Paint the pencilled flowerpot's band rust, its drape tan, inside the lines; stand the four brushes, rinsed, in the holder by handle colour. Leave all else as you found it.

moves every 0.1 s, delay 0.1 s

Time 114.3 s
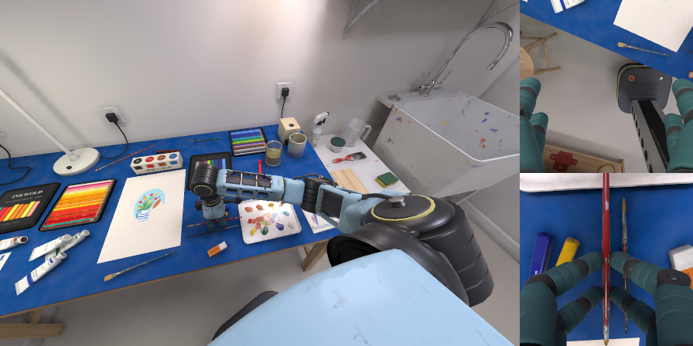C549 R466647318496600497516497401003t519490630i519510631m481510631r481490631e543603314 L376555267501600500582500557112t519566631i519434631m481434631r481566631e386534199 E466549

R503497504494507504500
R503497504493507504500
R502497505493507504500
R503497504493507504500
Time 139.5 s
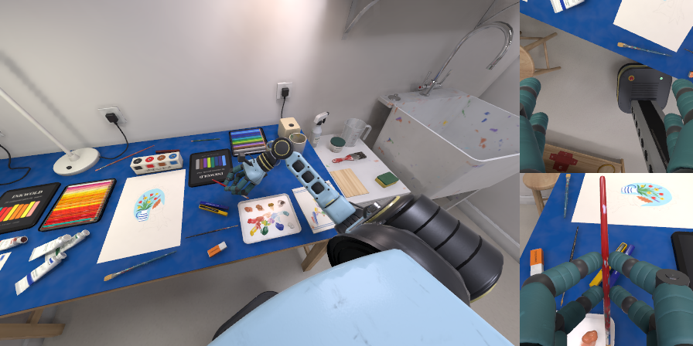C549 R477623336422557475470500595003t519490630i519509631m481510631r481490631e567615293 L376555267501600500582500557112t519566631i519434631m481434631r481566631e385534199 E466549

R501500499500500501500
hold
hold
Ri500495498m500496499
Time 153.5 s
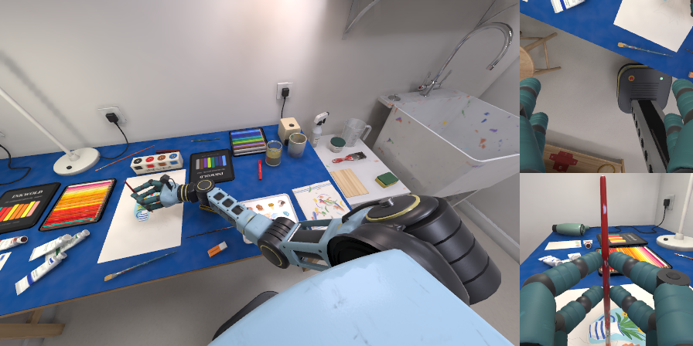C549 R400623332400501492492500600003t519490630i519509630m481510631r481490631e515608290 L375552270501600500582500557112t519566631i519434631m481434631r481566631e385531202 E466549

hold
hold
R501500499
hold
R502500500
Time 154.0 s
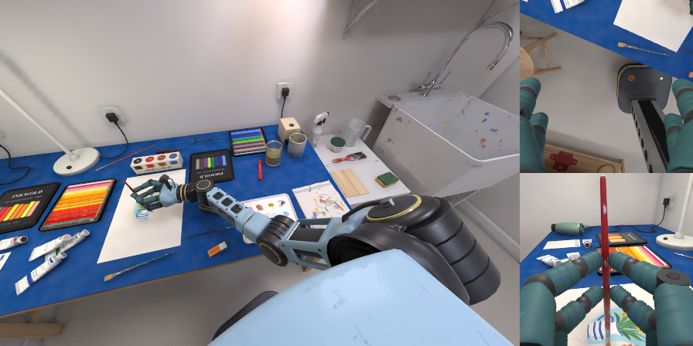C549 R400623332400501492492500600003t519490630i519509630m481510631r481490631e514608290 L375552270501600500582500557112t519566631i519434631m481434631r481566631e385531202 E466549

R503499500
R504499500
R505499499
R505500499
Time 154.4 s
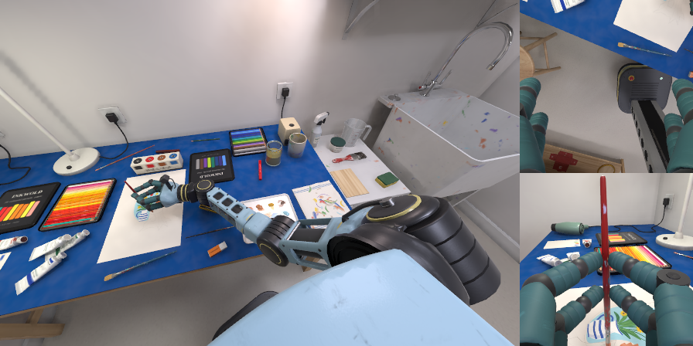C549 R401623332400501492492500600003t519490630i519509630m481510631r481490631e515608290 L375552270501600500582500557112t519566631i519434631m481434631r481566631e385531202 E466549

Re504501503
R504499500
R504499500
R505500501
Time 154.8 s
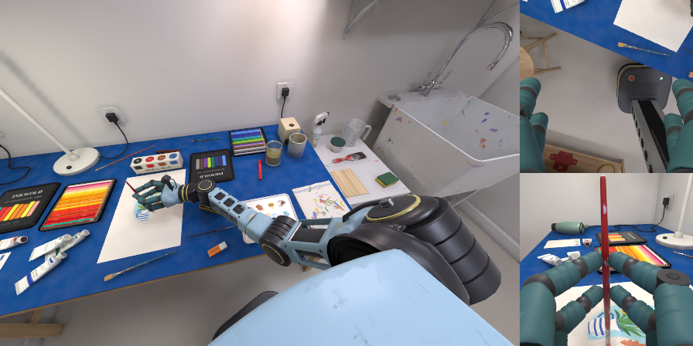C549 R402623332400501492492500600003t519490630i519509630m481510631r481490631e516609290 L375552270501600500582500557112t519566631i519434631m481434631r481566631e385531202 E466549

R505500500
hold
R504499500
R504499500
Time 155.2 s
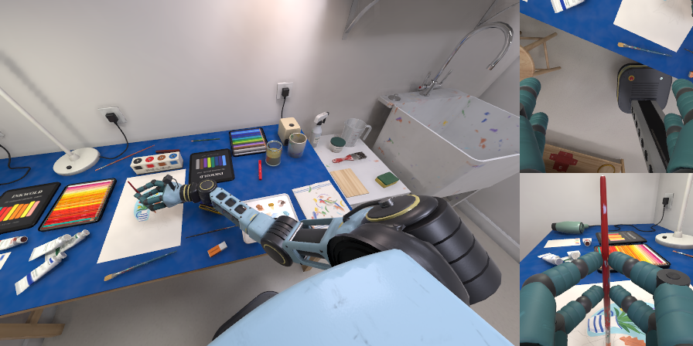C549 R403626329400501492492500600003t519490630i519509630m481510631r481490631e518612287 L376555267501600500582500557112t519566631i519434631m481434631r481566631e386534199 E466549

R504499501
R504499501
hold
R503500500
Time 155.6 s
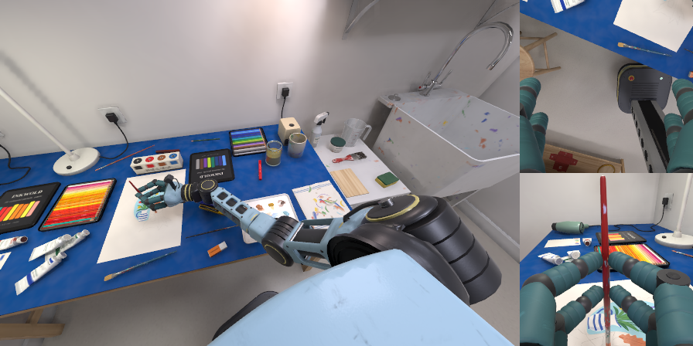C549 R404626330400501492492500600003t519490630i519509630m481510631r481490631e518613287 L376555267501600500582500557112t519566631i519434631m481434631r481566631e386534199 E466549

R503500500t500502500m500495498r500505498
R504500500
R504500501
R504500501
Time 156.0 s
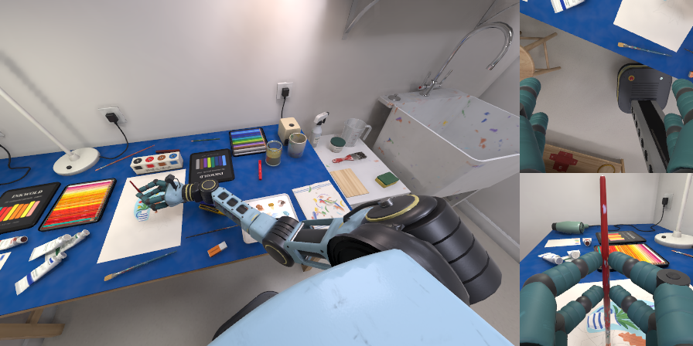C549 R405626330400501491491500600003t519490631i519509630m481510631r481490631e519613287 L376555267501600500582500557112t519566631i519434631m481434631r481566631e386534199 E466549

R504500501
hold
hold
hold
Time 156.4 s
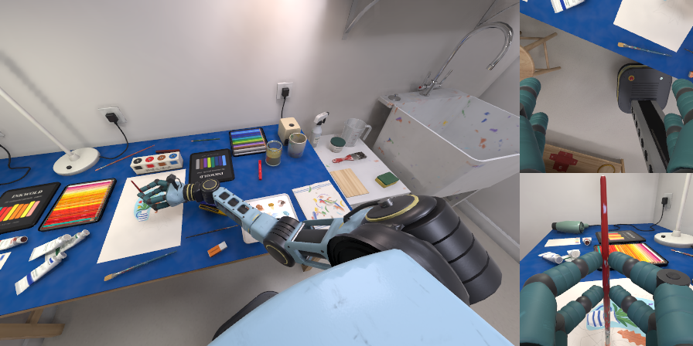C549 R405627330400501492492500600003t519490631i519509630m481510631r481490631e519613287 L376555267501600500582500557112t519566631i519434631m481434631r481566631e386534199 E466549

R503499500
R503498500
R504498501
R504498501
R505499502
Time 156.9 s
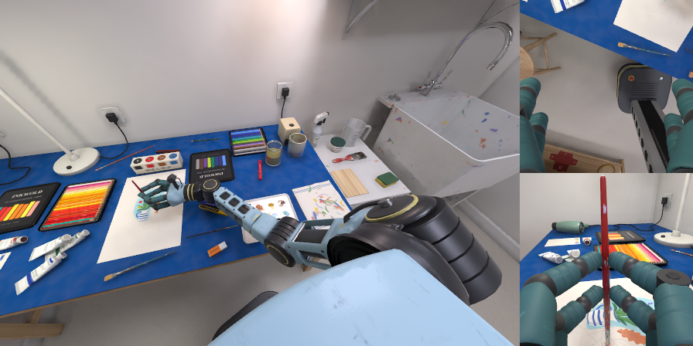C549 R406626330400501492492500600003t519490631i519509630m481510631r481490631e520614287 L376555267501600500582500557112t519566631i519434631m481434631r481566631e386534199 E466549

hold
R504499502
R504499502
R504499502
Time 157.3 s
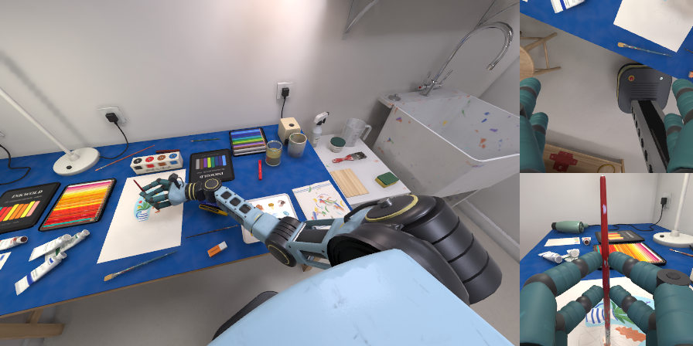C549 R407626331400501492492500600003t519490631i519509630m481510631r481490631e521614288 L376555267501600500582500557112t519566631i519434631m481434631r481566631e386534199 E466549

R504499502
R504499502
R504499502
hold
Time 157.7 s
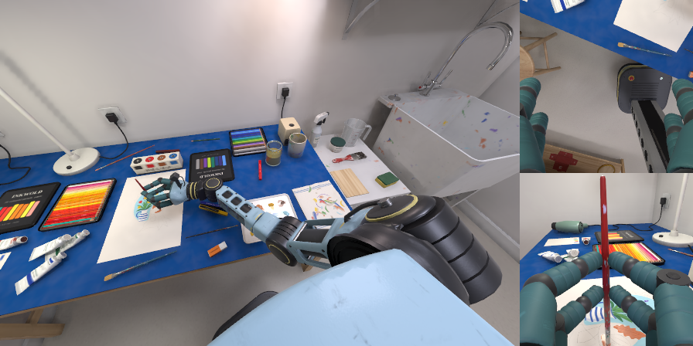C549 R408626332400501492492500600003t519490631i519509630m481510631r481490631e521614288 L376555267501600500582500557112t519566631i519434631m481434631r481566631e386534199 E466549

R502499501
R501498500
R501497500
R501496499
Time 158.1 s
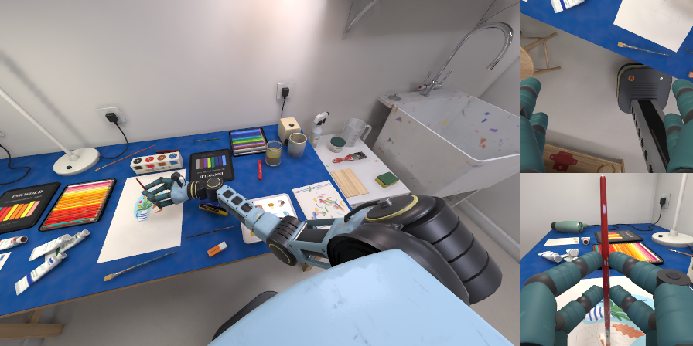C549 R408626332400501492492500600003t519490631i519509630m481510631r481490631e521614288 L376555267501600500582500557112t519566631i519434631m481434631r481566631e386534199 E466549

R501495499
R498496497t500503499i500497499
R496497495
R493499493
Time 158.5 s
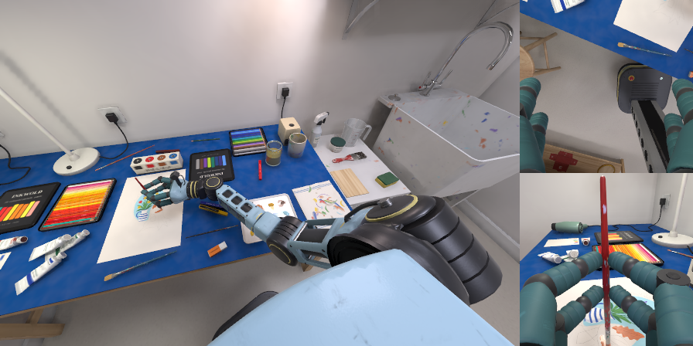C549 R408625332400501492492500600003t519490631i519509630m481510631r481490631e521614288 L376555267501600500582500557112t519566631i519434631m481434631r481566631e386534199 E466549

R493500492
R495500494
R498501497
R500501499
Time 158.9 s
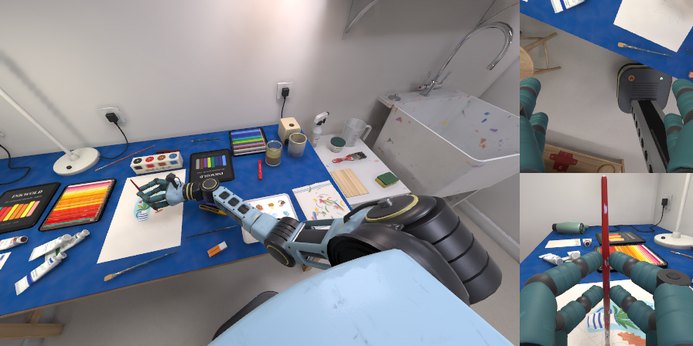C549 R405625330400501491491500600003t519490631i519509631m481510631r481490631e519613287 L376555267501600500582500557112t519566631i519434631m481434631r481566631e386534199 E466549

R500501500
R499501500
R499500500
R499500499
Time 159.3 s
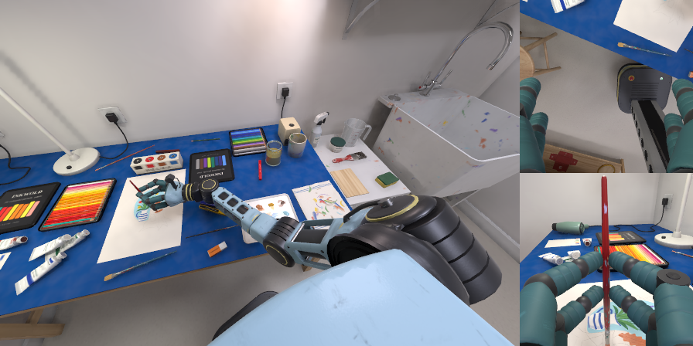C549 R404626330400501491491500600003t519490631i519509631m481510631r481490631e519613287 L376555267501600500582500557112t519566631i519434631m481434631r481566631e386534199 E466549

R499500498
R498500498
R498500498
R498499498
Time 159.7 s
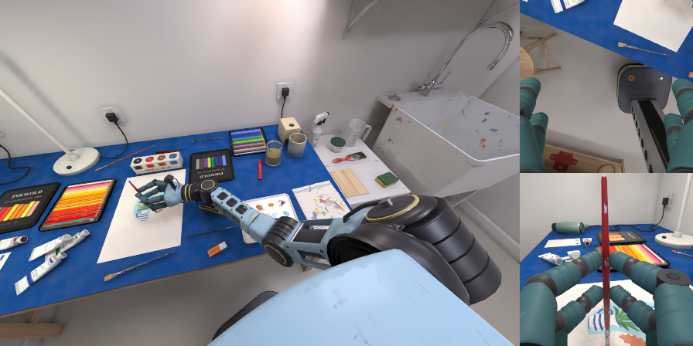C549 R404626329400501492492500600003t519490631i519509631m481510631r481490631e518612287 L376555267501600500582500557112t519566631i519434631m481434631r481566631e386534199 E466549

R498499499
R498499499
R497500499
R497500499
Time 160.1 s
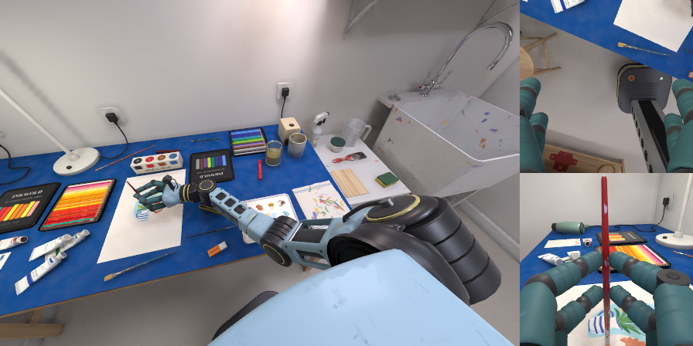C549 R402626329400501491491500600003t519490631i519509631m481510631r481490631e517612287 L376555267501600500582500557112t519566631i519434631m481434631r481566631e386534199 E466549

R497499499
R497499499
R497499500
R497499500
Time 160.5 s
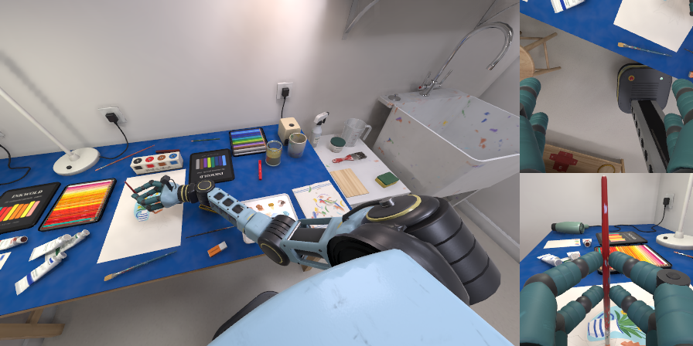C549 R401626329400501492492500600003t519490631i519509631m481510631r481490631e515611288 L376555267501600500582500557112t519566631i519434631m481434631r481566631e386534199 E466549

R497499501
R497498500
R498498500
R498499500
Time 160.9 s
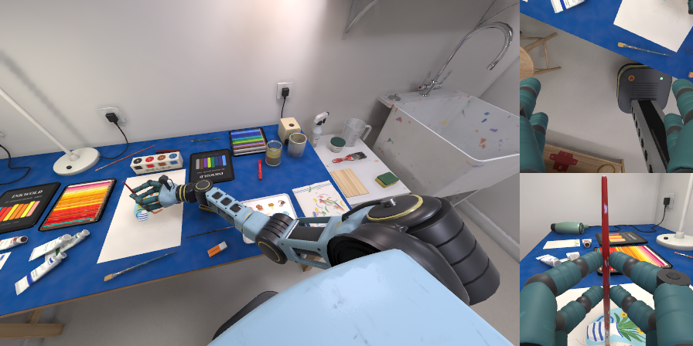C549 R399626329400501491491500600003t519490631i519509631m481510631r481490631e514610288 L376555267501600500582500557112t519566631i519434631m481434631r481566631e386534199 E466549

R499500501
R499499501
hold
R501498499
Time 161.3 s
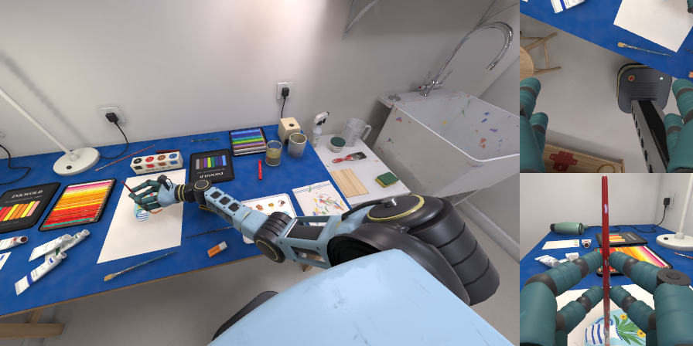C549 R398626329400501491491500600003t519490631i519510631m481510631r481490631e513609289 L376555267501600500582500557112t519566631i519434631m481434631r481566631e386534199 E466549

R502497499
R502496499
R502495500
R501496500
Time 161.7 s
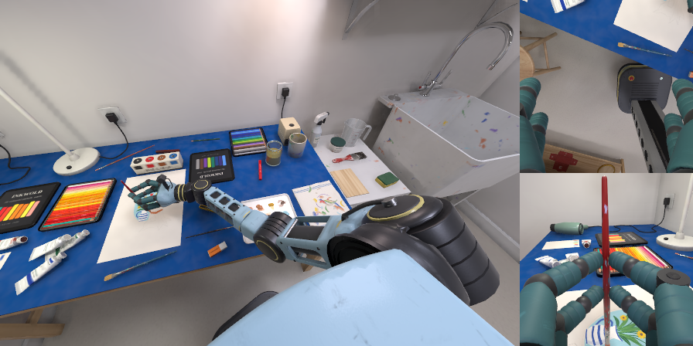C549 R398622332400501492492500600003t519490631i519510631m481510631r481490631e513606291 L375552270501600500582500557112t519566631i519434631m481434631r481566631e385531202 E466549

hold
hold
hold
R498499503
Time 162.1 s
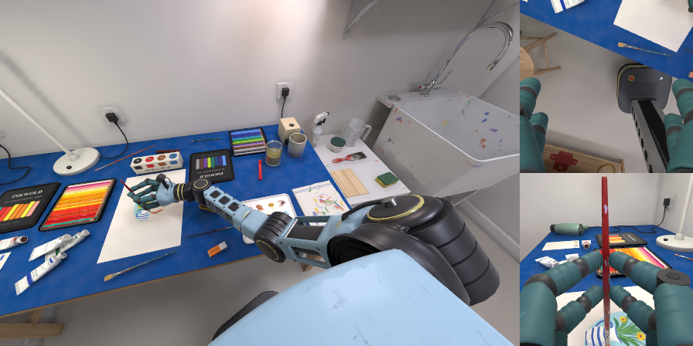C549 R398622332400501492492500600003t519490631i519510631m481510631r481490631e513606291 L375552270501600500582500557112t519566631i519434631m481434631r481566631e385531202 E466549

R496499505
R495500505
R498502502
R501502500
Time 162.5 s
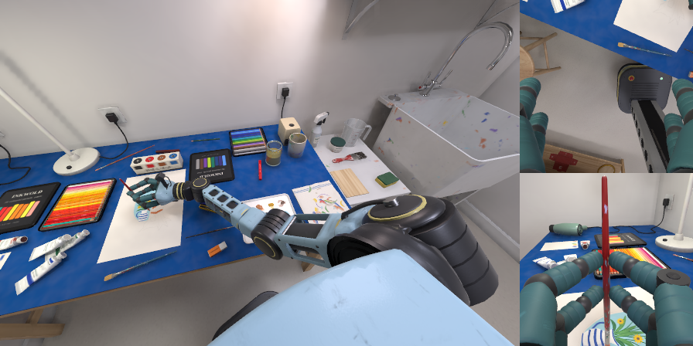C549 R397625331400501491491500600003t519490631i519510631m481510631r481490631e511607290 L376555267501600500582500557112t519566631i519434631m481434631r481566631e386534199 E466549

hold
R503500499
hold
hold
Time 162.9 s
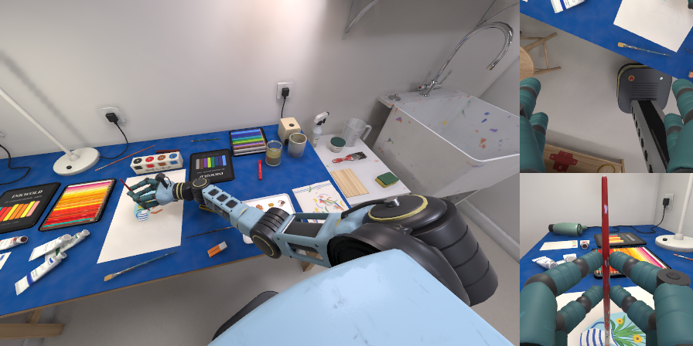C549 R396623334400501492492500600003t519490631i519510631m481510631r481490631e510604293 L375552270501600500582500557112t519566631i519434631m481434631r481566631e385531202 E466549

hold
hold
R503499499
R504500499
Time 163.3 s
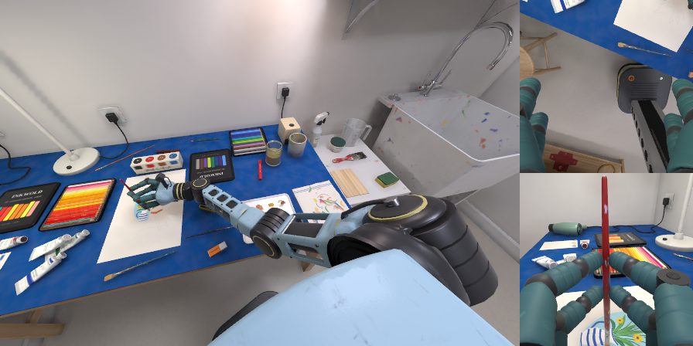C549 R396623334400501492492500600003t519490631i519510631m481510631r481490631e510604293 L375552270501600500582500557112t519566631i519434631m481434631r481566631e385531202 E466549

R505500498
R505499498
R505499498
R505499499
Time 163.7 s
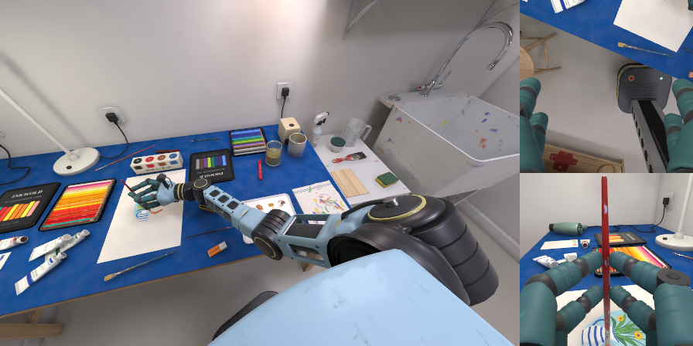C549 R397623333400501492492500600003t519490631i519510631m481510631r481490631e512605292 L375552270501600500582500557112t519566631i519434631m481434631r481566631e385531202 E466549

R505500500
R506500500
R507500499
R507499499
